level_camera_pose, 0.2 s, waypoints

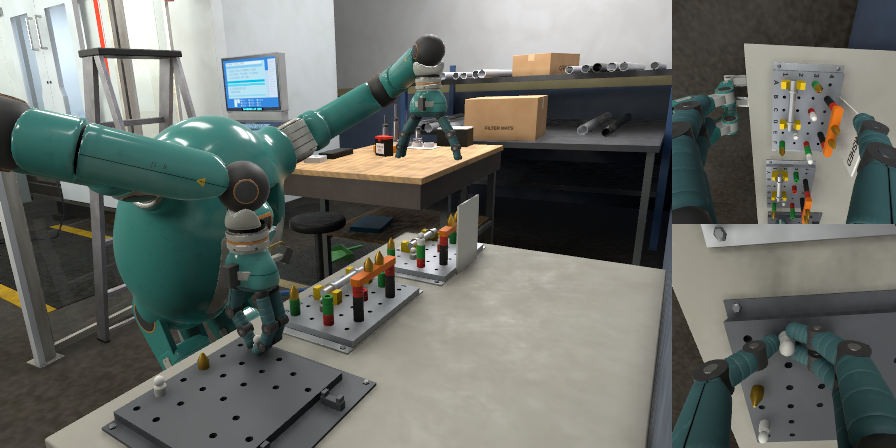R -135 361 649, -1 100 -1, 82 0 -58, 6, tips 0 -12 145, 12 10 146, -12 11 146. L 217 164 1176, 0 100 0, 82 0 -58, 126, tips 0 75 145, 12 -74 147, -12 -74 147. Base. Camera 390, -1 27 96, 100 4 0
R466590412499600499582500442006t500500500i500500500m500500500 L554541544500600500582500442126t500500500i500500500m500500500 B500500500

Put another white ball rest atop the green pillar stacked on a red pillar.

R467584413499600499582500442000t500507497i500495498m500494498
